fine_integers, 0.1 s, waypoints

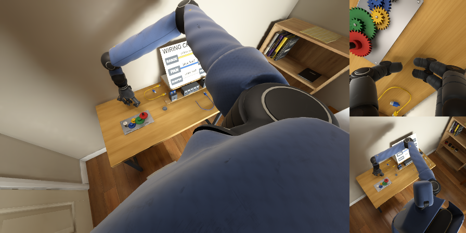R 752 -170 61, -1 -1 -100, 91 41 -1, 22, tips 0 -23 159, 15 22 160, -15 22 160. Base. Camera 111 -50 792, 40 -34 -85, -65 -76 0
75175,-17039,6096,-17008,-26402,224,2225,0,-2318,15888,1517,2161,15952,-1517,2153,16038,0,0,0

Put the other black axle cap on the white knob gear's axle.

81055,-16795,4301,-17133,-26361,73,2263,0,-2343,15919,1517,2199,15966,-1517,2176,16065,-66,-7,1
